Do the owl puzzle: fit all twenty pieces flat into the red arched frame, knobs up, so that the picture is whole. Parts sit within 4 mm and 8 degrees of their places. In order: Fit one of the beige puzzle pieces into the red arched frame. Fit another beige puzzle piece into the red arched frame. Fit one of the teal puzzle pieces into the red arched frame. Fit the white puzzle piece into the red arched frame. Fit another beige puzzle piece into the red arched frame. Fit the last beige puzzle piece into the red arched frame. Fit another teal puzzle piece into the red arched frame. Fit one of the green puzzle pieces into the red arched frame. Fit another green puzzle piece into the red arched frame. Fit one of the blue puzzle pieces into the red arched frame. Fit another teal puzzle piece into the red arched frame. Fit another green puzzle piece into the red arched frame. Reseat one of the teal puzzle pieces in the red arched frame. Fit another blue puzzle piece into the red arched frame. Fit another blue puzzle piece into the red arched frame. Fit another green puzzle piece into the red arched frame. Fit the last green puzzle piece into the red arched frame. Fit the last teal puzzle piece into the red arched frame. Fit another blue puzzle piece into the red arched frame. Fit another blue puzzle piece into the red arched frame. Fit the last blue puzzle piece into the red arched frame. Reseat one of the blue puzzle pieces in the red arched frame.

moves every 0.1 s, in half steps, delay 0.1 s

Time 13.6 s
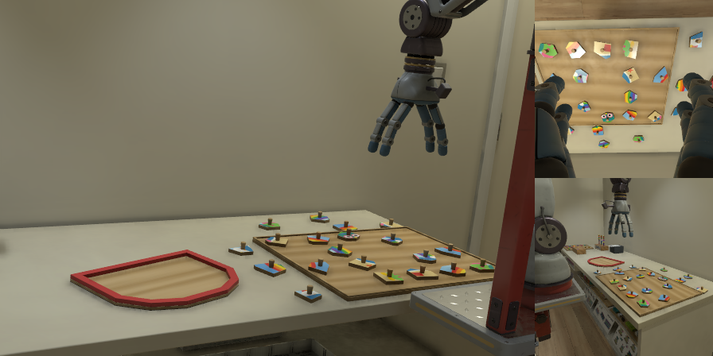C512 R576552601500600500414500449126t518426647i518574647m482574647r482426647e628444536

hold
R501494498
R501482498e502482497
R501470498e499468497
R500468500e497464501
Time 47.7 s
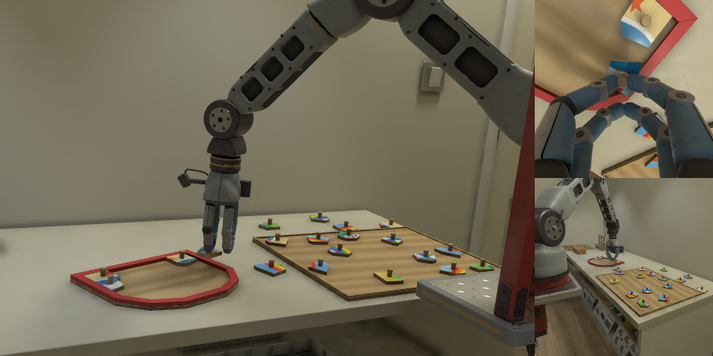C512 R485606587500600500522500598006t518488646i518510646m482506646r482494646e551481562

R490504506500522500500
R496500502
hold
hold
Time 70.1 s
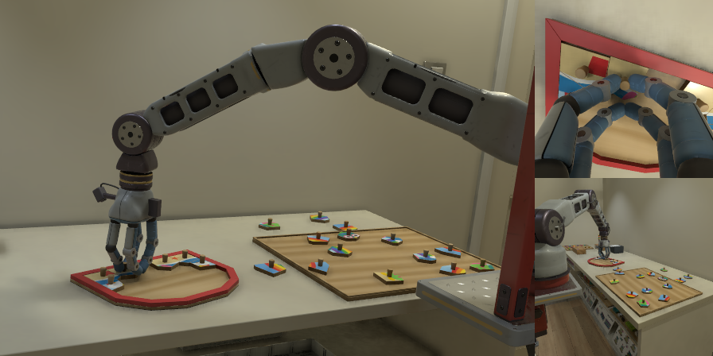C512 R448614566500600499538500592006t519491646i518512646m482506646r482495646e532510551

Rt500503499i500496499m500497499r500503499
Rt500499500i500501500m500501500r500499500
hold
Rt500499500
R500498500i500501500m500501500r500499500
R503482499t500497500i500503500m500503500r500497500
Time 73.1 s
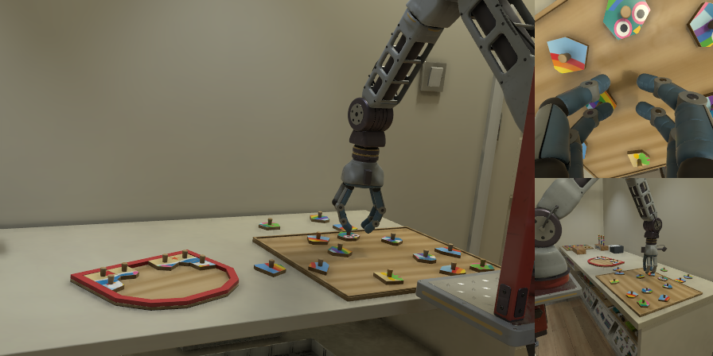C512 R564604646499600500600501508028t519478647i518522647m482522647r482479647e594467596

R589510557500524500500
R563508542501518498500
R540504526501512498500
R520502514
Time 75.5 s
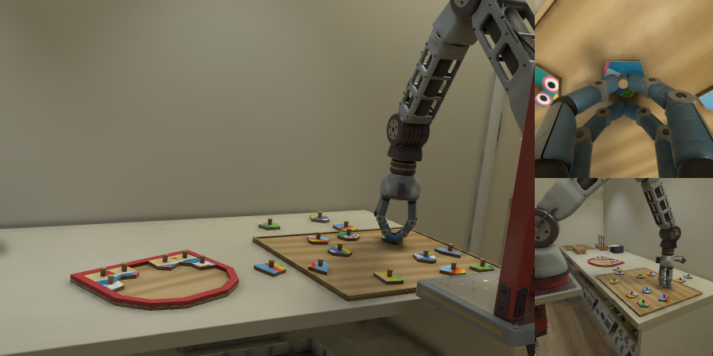C512 R586611660500600500599500488006t519489646i518511646m482505646r482494646e605472606

R457460470500486500500
R433472456500478500500
R415488443498470499500
R397498427498464499500
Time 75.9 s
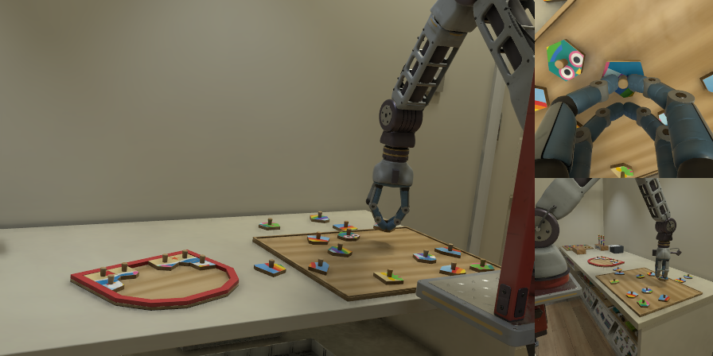C512 R575604653500600500600500499006t519488646i518511646m482505646r482494646e599467599

R387500417500462500500
R385502411500460500500
R390504412499460502500
R390502414499460502500
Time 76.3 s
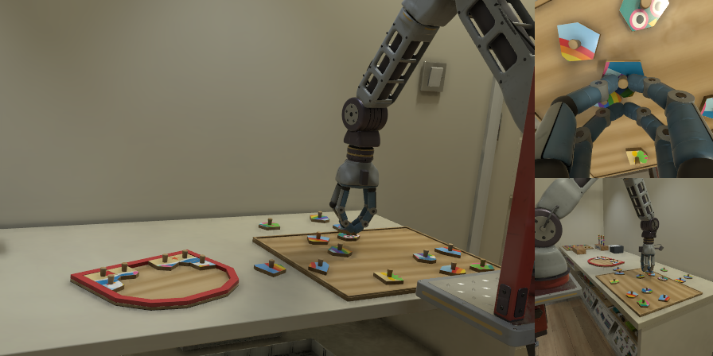C512 R552604636501600500596499527006t519488646i518511646m482505646r482494646e585467589

R391500417499460502500
R389498416499460502500
R392498415500460500500
R392496415500460500500
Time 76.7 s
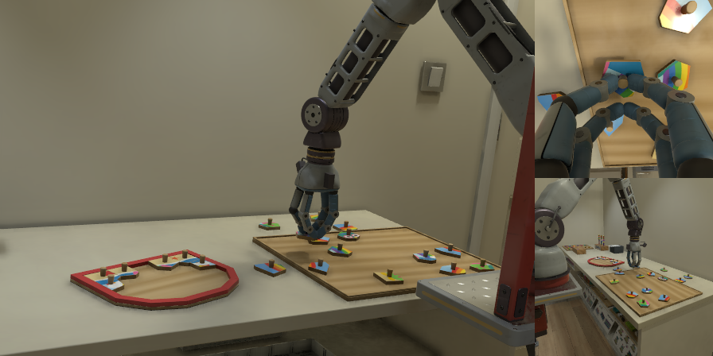C512 R529604618500600500584500554006t519488646i518511646m482505646r482494646e573468579

R392496415499460502500
R390500414499460502500
R388504415499460502500
R389506416497460501500
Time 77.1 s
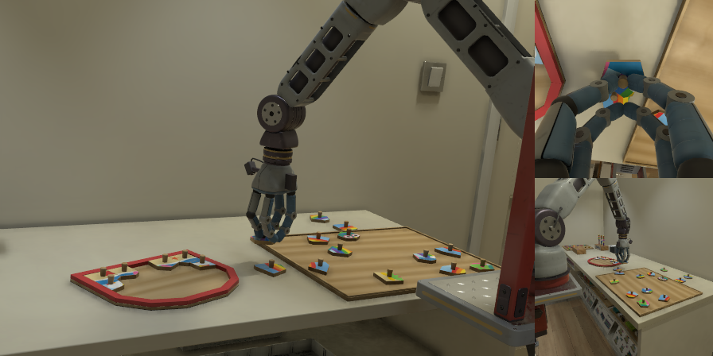C512 R506604600501600500565499576006t519488646i518511646m482505646r482494646e561473568

R395506417499460502500
R403508424500464500500
R412508437500470500500i501485494
R433510456499478502500i501485494
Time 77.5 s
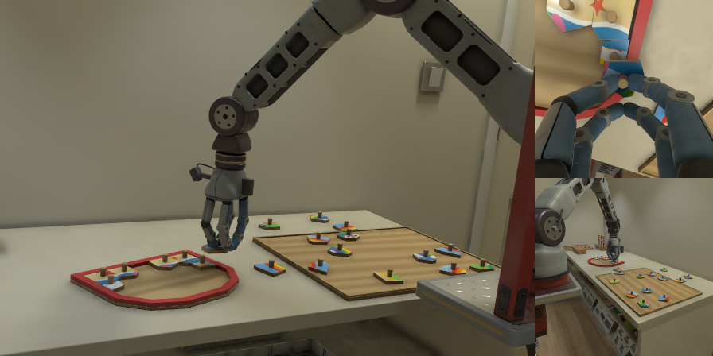C512 R485605584501600500542499591006t519488646i518511646m482505646r482494646e550481560

R456508472499486502500i501485494
R478506487499492502500i501485493
Ri502485493
Ri502485493
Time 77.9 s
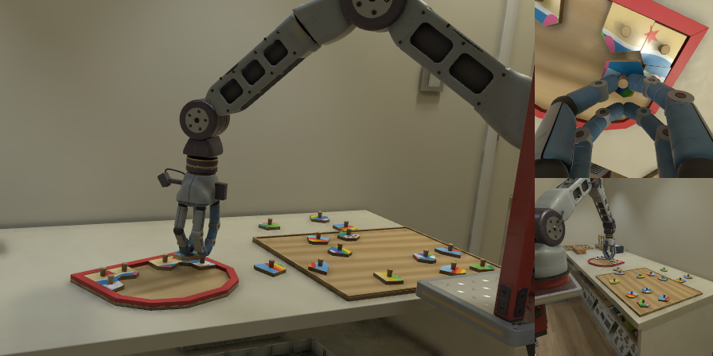C512 R476607579501600500533500594006t519488646i518511647m482505646r482494646e546485558

Ri502485494
R502502501i502485494
R502510504500494500500i502485494
R503520506500488500500i502485493
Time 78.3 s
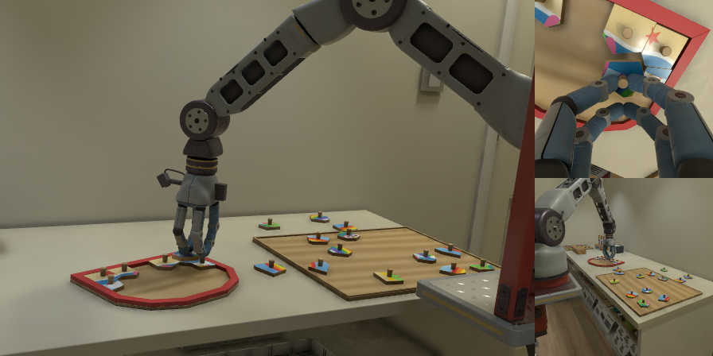C512 R476607579500600500532500595006t519488646i518511647m482505646r482494646e546485558

R503522506500490500500i502485493
R502520504i502485493
R501516503i502485494
R499516502i502485494
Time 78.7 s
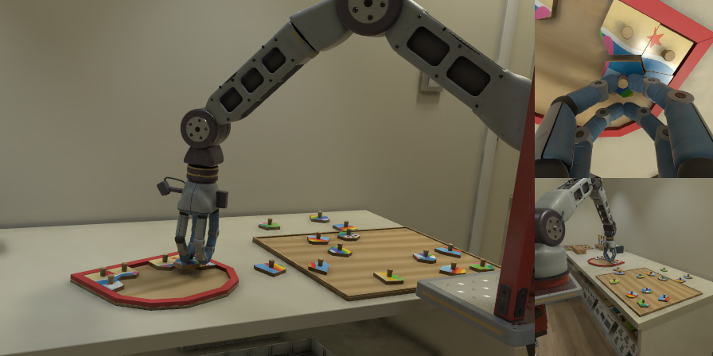C512 R477612580500600500528500596006t519488646i518510647m482505646r482494646e545487559

R499512502i502485494
R499508502i502485493
Ri502485493
Ri502485493
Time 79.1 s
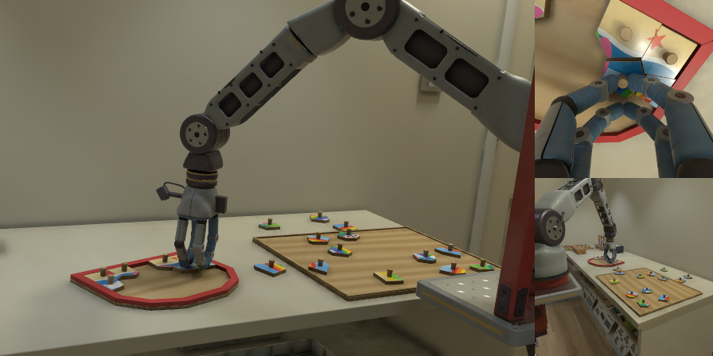C512 R477613581500600500528500596006t519488646i518510647m482505646r482494646e544489559

Rt499511495i502485493
Ri502485493
Rt500508497i502489495m500489495r500510496
R501502503t500503499i501496498m500496498r500503498
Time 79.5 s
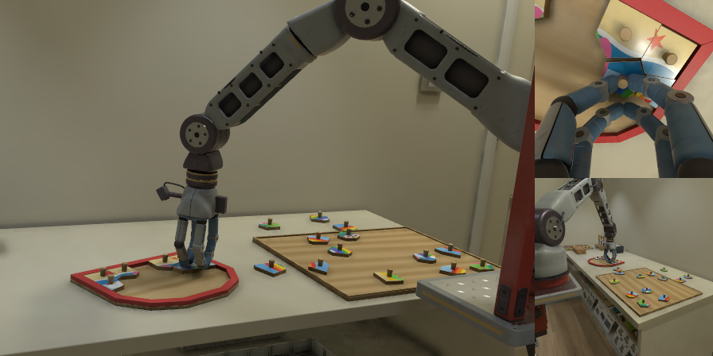C512 R477613581500600500528500596006t518488646i518510647m482505646r482494646e544489559

R499506502t501500500i500501500m500501500r500499500
Rt500499500
R500502500m500501500
Rt500498500i500501500m500501500r500499500
R500498500t500497500i500503500m500503500r500497500
R500484500t500492500i500507500m500508500r500491500
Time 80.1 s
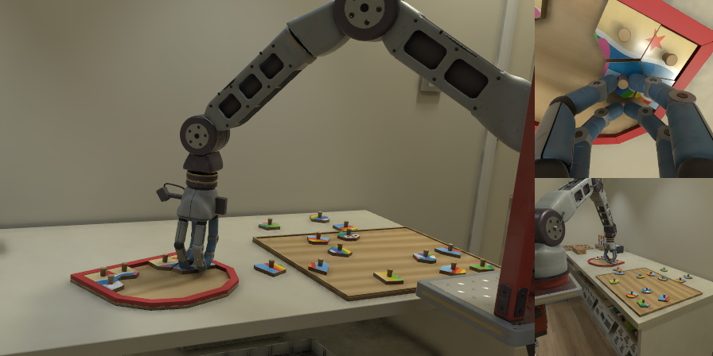C512 R477614581500600500528500596010t518486647i518512647m482507647r482491646e544489560

R503466502500498500500t500490500i500510500m500514500r500488500
R520454505500494500500t500493500i500508500m500513500r500489500
R541454510500486500500t500498500
R571468514500478500500t500501500i500501500
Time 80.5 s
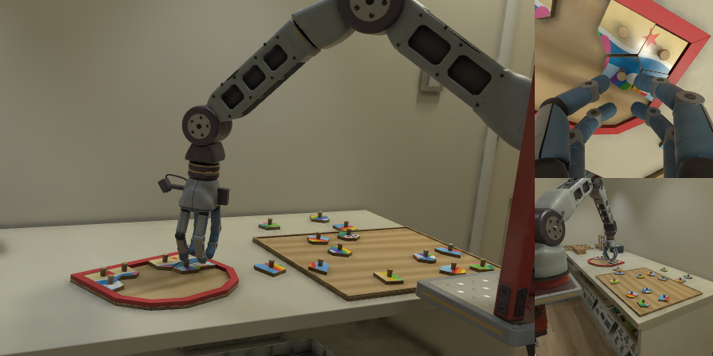C512 R479607582500600500525500597029t518477647i518521647m482519646r482480646e549482559

R598486518499472497500
R619496519499466497500
R626498519500462500500
R627500517500462500500
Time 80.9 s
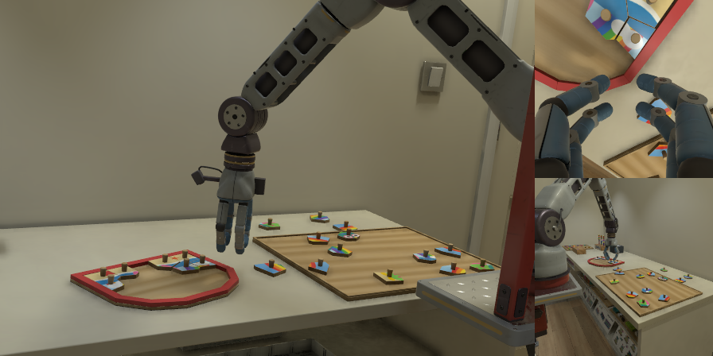C512 R501604585501600500503500600028t518478647i518522647m482522647r482478646e561470562

R626504519500462500500
R628504520501462498500
R631500522501462498500
R635498524499462497500
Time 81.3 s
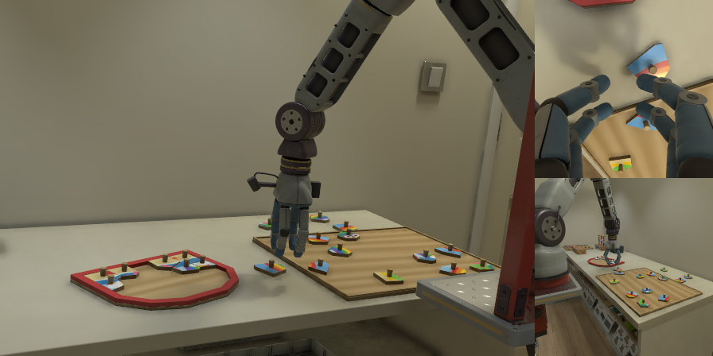C512 R527604589500600500475500597028t518478647i518522647m482522647r482478646e573461565

R637500523498462499500
R637502520500460500500
R632504520501460498500
R621506520501466498500
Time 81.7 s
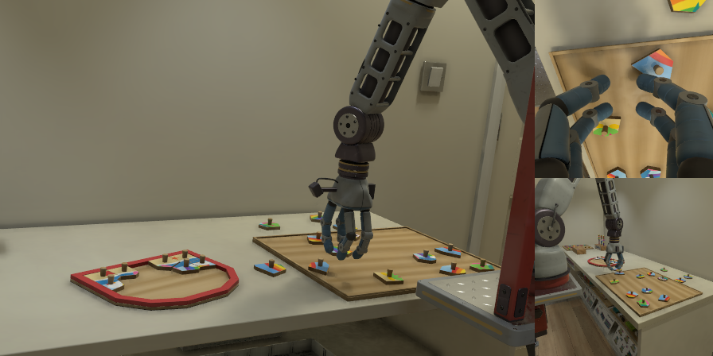C512 R556604594499600500449500586028t518478647i518522647m482522647r482478646e587455570

R604508520501472498500
R577506515501478498500
R548504512501484498500
R524502507
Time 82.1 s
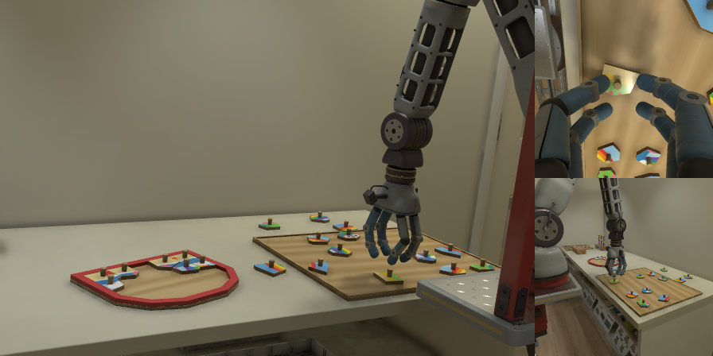C512 R576606597500600500434500575028t518478647i518522647m482522647r482478646e595453575

hold
hold
hold
R498516499t500504500i500496500m500497500r500502501
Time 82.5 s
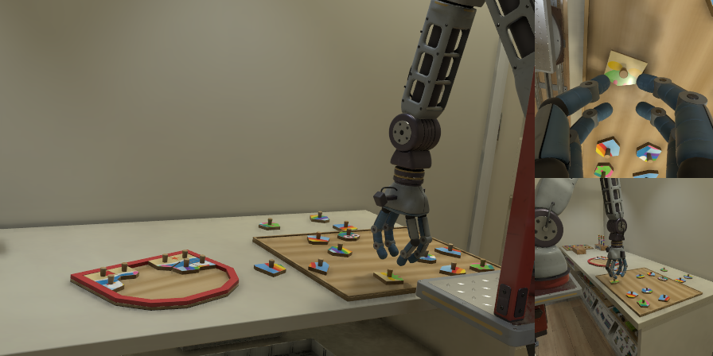C512 R577606598500600501432500574028t518478647i518522647m482522647r482478646e596453575

R497530501t500505500i500495500m500495500r500504501
R497534501t500505500i500495500r500504500
R500524500t500505500i500495500m500495500r500506500
R500516500t500505500i500495500m500495500r500506500
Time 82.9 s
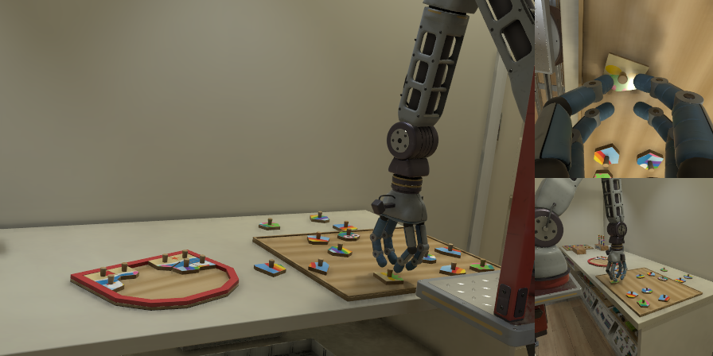C512 R577611598500600500433500574019t518482647i518518647m482518647r482481647e592457579

R502508501t500505500i500495500m500495500r500505500
Rt500505500i500495500m500495500r500506500
R500500500t500505500i500495500m500495500r500506500
Rt500500499i500499500m500495500r500506500
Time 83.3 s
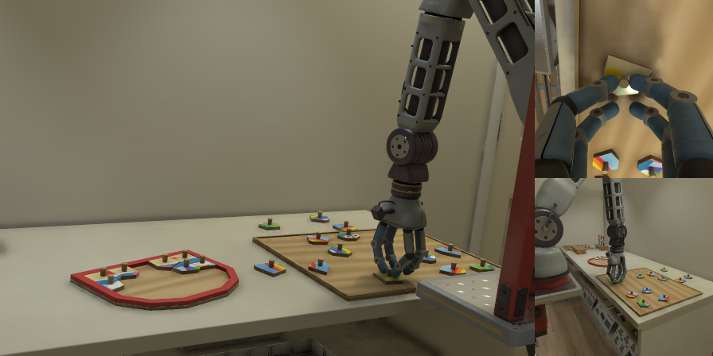C512 R577613598500600501433500574009t518488647i518513647m482512647r482488647e591458581

Rt500500499m500495500r500506500
Rm500495500r500505500
Rt500502499i500496498m500499499r500502499
Rt500506498i500490496m500494497r500506496
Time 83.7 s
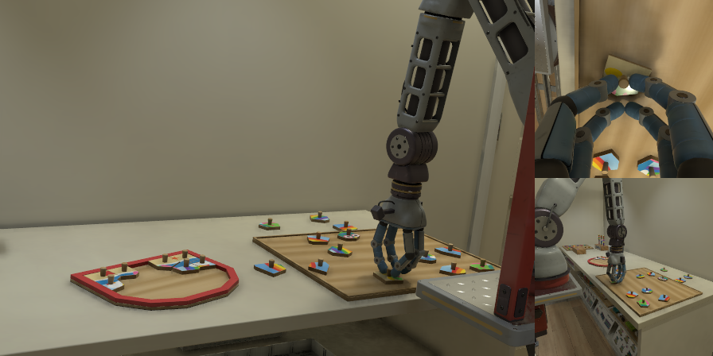C512 R577613598500600501433500574010t518487647i518513647m482508647r482493647e591458581

R500498500t500510496i500485494m500489494r500512493
R500484500t500512495i500484493m500486493r500514493
R494468499
R475458495500506500500
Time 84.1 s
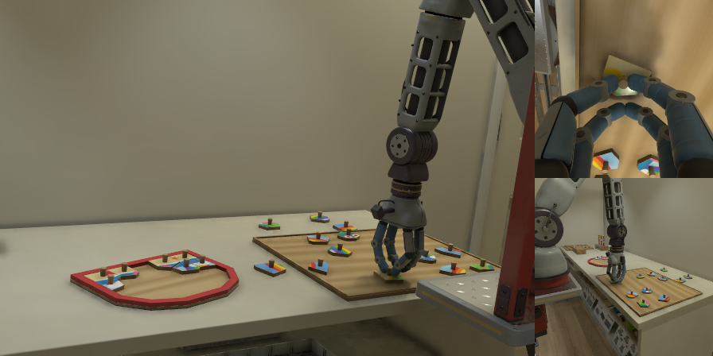C512 R577611598500600501433500574006t518489646i518511646m482506645r482495645e593456578

R450460491498512499500t500510496
R420474483500520500500
R395490477500528500500
R377502476500532500500
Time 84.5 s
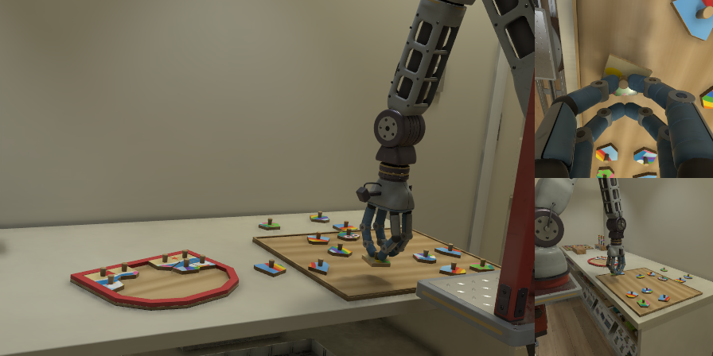C512 R564604595501600501441500581006t518489646i518511646m482506645r482495645e588454570

R365504476499536502500
R360504473499538502500
R358502469499538502500
R358500469499536502500
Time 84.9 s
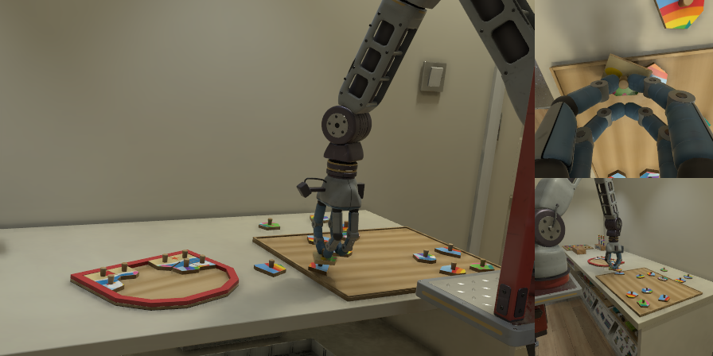C512 R536604590501600500464500593006t518489646i518511646m482506645r482495645e574461565

R361498472499536502500
R362498474499536502500
R363496477501538503500
R363496477502538501500
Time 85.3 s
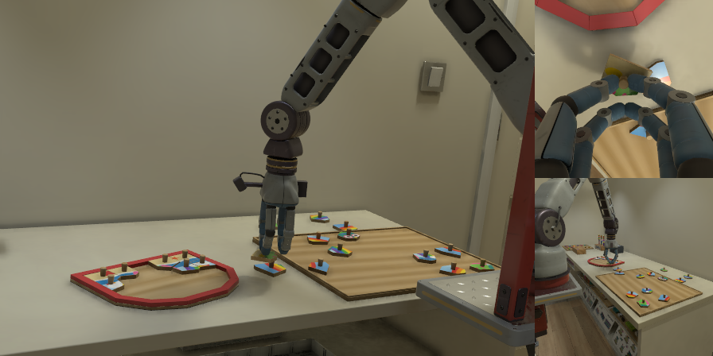C512 R507604584501600500489500599006t518489646i518511646m482506645r482495645e560470561

R363496477500536500500
R361502476499536502500
R362506474501536503500
R374512474501532503500
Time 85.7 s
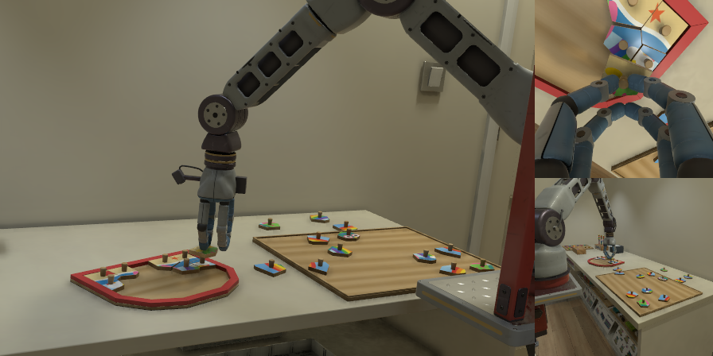C512 R478604579501600500516500599006t518489646i518511646m482506645r482495645e546485557

R394512479499528502500
R422510487499520502500
R448508490501514503500
R474504494
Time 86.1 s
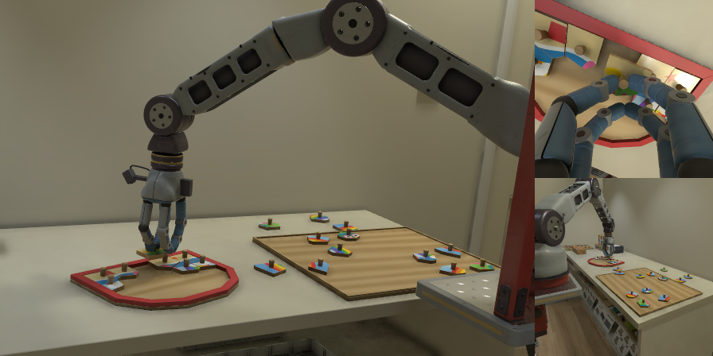C512 R458606575501600499534500594006t518489646i518511646m482506645r482495645e537499555

R492500498500502500500
R500498500500500500500
hold
R500502500
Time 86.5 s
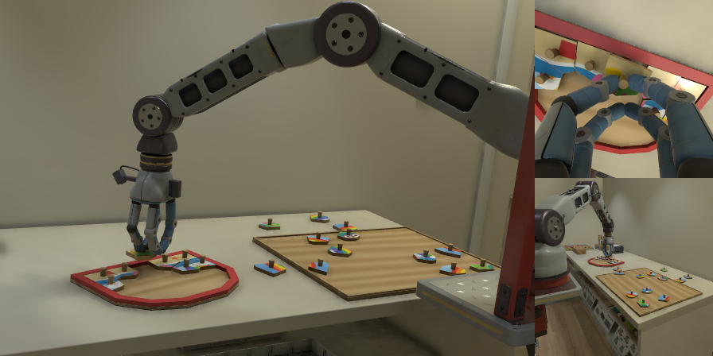C512 R456606575501600500536500593006t518489646i518511646m482506645r482495645e537500555

R501512503500492500500
R504520505500488500500
R504524505500490500500
R503520502
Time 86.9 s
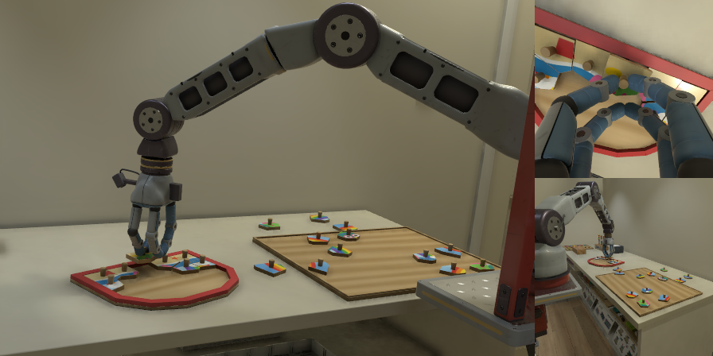C512 R456609575501600500531500595006t518489646i518511646m482506645r482495645e536501556

R502518501
R502512501
R500510500
R500508500
